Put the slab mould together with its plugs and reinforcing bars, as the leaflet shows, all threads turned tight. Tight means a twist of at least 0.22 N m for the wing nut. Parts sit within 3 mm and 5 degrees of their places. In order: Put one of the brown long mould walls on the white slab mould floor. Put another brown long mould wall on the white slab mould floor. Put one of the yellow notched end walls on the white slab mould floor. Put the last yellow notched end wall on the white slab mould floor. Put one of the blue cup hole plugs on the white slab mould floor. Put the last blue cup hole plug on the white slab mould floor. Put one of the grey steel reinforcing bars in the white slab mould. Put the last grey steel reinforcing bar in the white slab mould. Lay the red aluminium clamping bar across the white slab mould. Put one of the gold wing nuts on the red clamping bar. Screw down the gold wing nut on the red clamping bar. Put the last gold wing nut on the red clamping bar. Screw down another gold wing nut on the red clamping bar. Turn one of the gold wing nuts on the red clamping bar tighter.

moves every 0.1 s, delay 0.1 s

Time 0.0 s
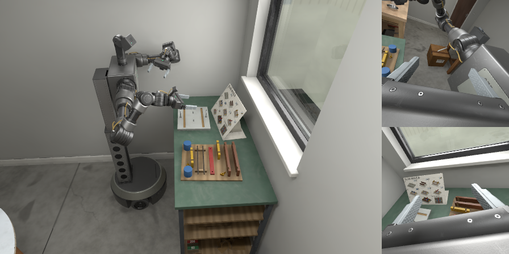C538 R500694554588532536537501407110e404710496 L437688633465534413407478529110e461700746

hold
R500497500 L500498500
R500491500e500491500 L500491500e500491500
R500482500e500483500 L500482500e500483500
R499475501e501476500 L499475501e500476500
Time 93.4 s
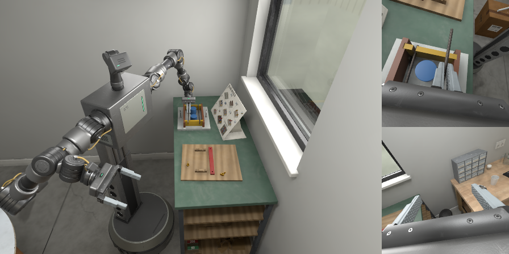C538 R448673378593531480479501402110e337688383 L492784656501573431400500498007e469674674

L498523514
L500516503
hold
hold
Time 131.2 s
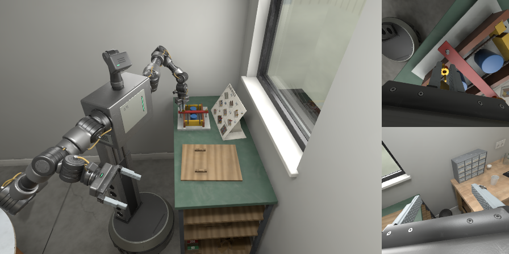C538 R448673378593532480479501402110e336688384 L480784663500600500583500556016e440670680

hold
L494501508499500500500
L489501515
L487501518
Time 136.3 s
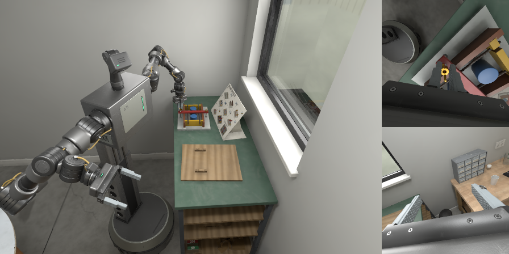C538 R448673378593532480479501402110e336688384 L475786670500600499583500555016e435670680

L500504499
hold
hold
hold
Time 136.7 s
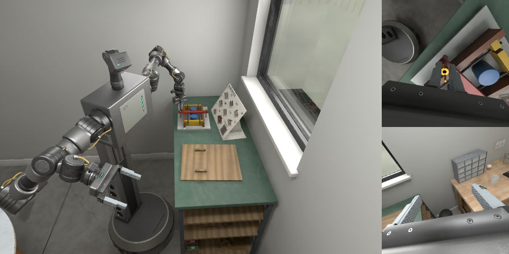C538 R448673378593531480479501402110e336688384 L475787670500600500583500556016e436670680

hold
L500502499
L500504499500500499534
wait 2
L500500500
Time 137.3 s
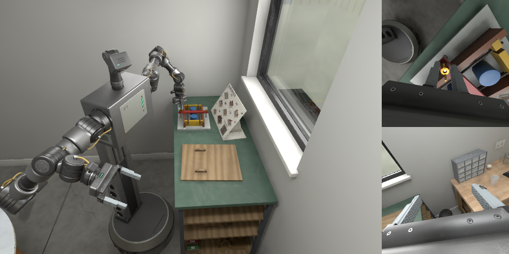C538 R448673378593532480479501402110e336688384 L475788669501600500583500555039e436671680

hold
hold
L500501500
L497502495
L496504488
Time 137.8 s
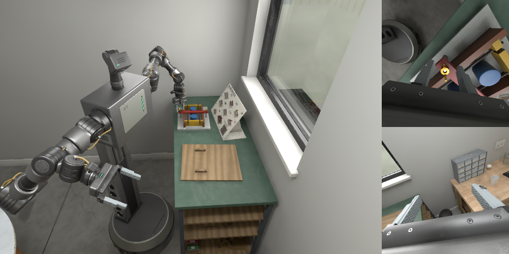C538 R448673378593531480479501402110e336688384 L475788669501600500583500556050e436671680

L501503481
L506502478
L500500477
L488500480e497502500
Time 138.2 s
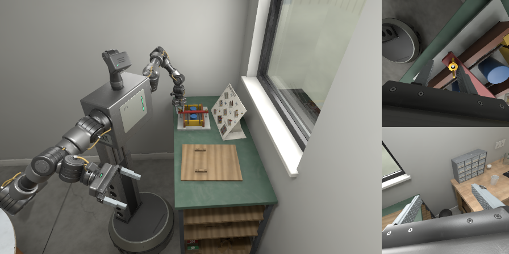C538 R448673378593531480479501402110e336688384 L475789663501600500583500555050e438672680

L478500489e486501500
L474499499
L475499511
L480499519
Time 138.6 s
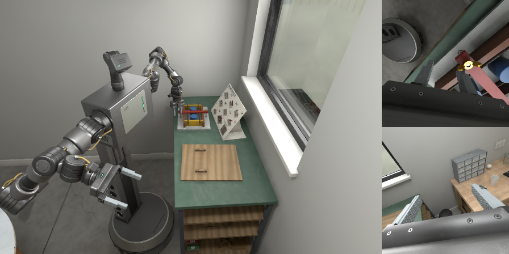C538 R448673378593532480479501402110e337688383 L467789659501600500583499555051e432671680

L490500525
L500500527
L513501523
L522501515
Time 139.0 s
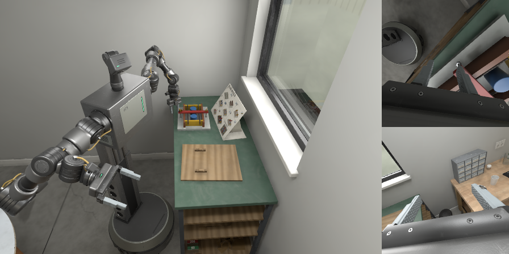C538 R448673378593531480479501402110e337688383 L464789667501600499583500555050e429670680

L524500501e517507501
L523500488e517507501
L519500479500500500500e519508500
L514500475
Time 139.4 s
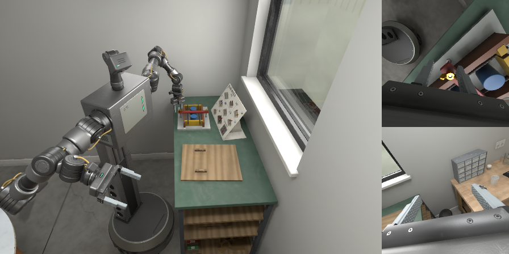C538 R448672378593531480479501402110e336688383 L473789668500600499583500556050e437672681

L501500474
L489499478
L478499487
L474499498
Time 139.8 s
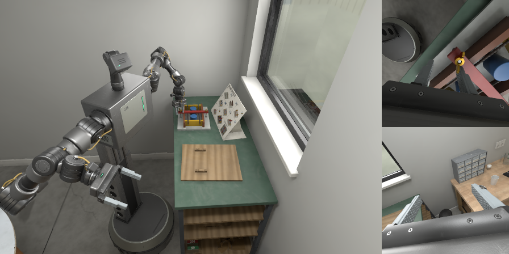C538 R448673378593532480479501402110e337688383 L473789659500600500583500556051e437672680

L474500510e475496500
L480500519
L489500525
L499500527
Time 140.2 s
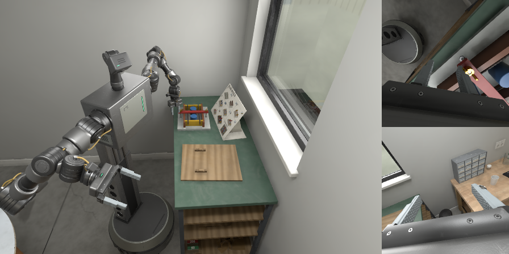C538 R448673378593531480479501402110e336688383 L464789663501600499583500555050e429670680

L512500523
L521501515
L525501502
L523500489
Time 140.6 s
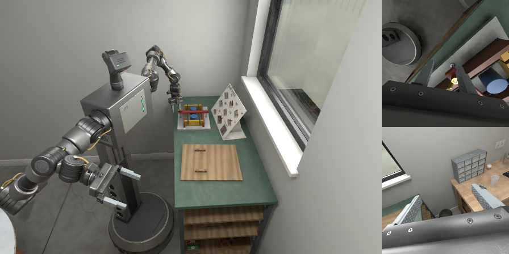C538 R448673378593531480479501402110e336688383 L467789670500600499583500555050e432670680

L519500479
L514500474e514507500
L502499474e506504500
L489499478e497501500
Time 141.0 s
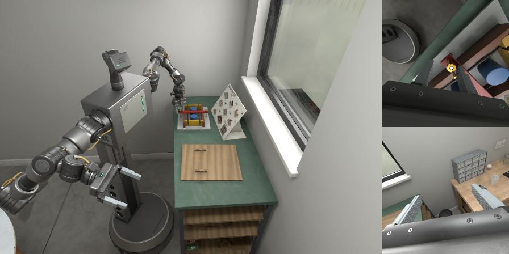C538 R448673378593531480479501402110e336688383 L475790664500600499583500556050e439672680

L478499487e488499500
L473500497
L474500510
L479500519
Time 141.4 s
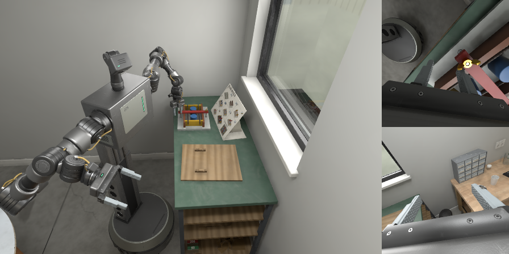C538 R448673378593532480478501402110e337688383 L468789659501600499583500555051e433671680

L489500525
L499500527
L512500523
L521500516
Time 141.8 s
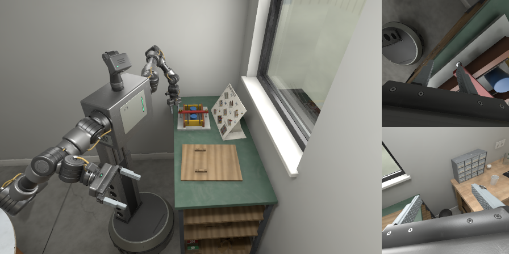C538 R448673378593531480479501402110e337688383 L464789668500600499583500555050e430669680

L524500502e516506501
L524500489e516507501
L520500480
L515500475
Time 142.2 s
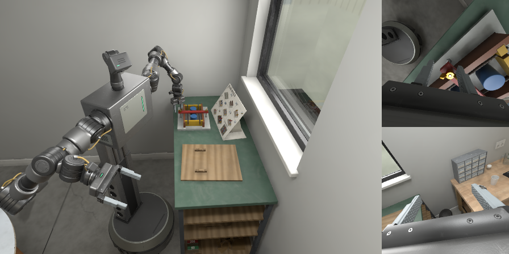C538 R448672378593531480479501402110e336688383 L473789668500600499583500556050e437671681

L502500474
L489500477
L478500486
L474499497e481498500
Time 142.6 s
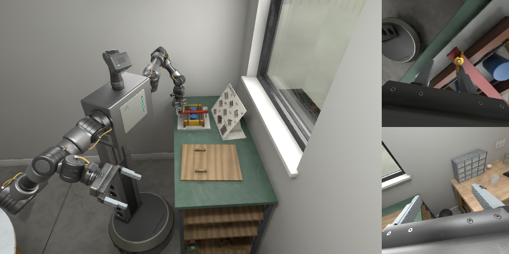C538 R448673378593532480479501402110e336688384 L473789659500600500583500556051e438672680

L475499510
L479500519
L488500525
L498500527
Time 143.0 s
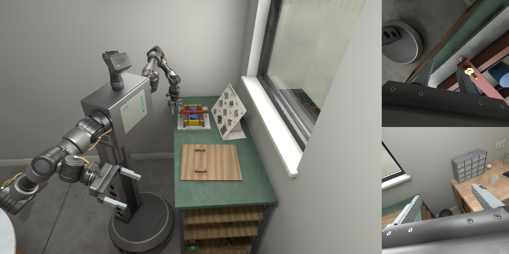C538 R448673378593531480478501402110e336688383 L465789661501600499583500555050e431670680

L512500522
L521500515
L524500502
L521500490e514506501
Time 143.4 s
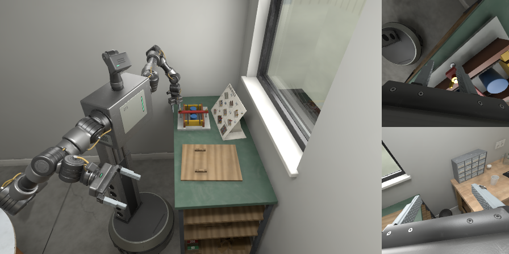C538 R448673378593531480479501402110e337688383 L467789670500600499583500555050e432669680

L514500489
hold
hold
hold
